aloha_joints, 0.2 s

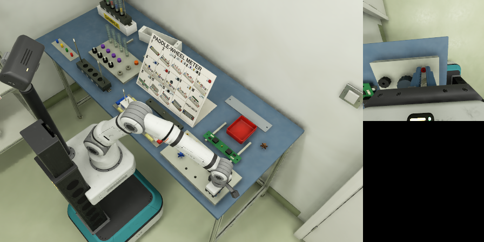R joints 68 31 88 0 62 -158, 280 -537 13, 0 0 -100, -100 0 0, 12. Torso joints 352. Base. Camera -207 -819 1356, 39 40 -83, 72 -69 0
[1.183, 0.534, 1.528, -0.001, 1.079, -2.754, 0.11, 0.352, 0.000, 0.000, 0.000]

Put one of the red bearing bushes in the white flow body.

[1.179, 0.506, 1.522, -0.001, 1.112, -2.751, 0.09, 0.352, 0.000, 0.000, 0.000]
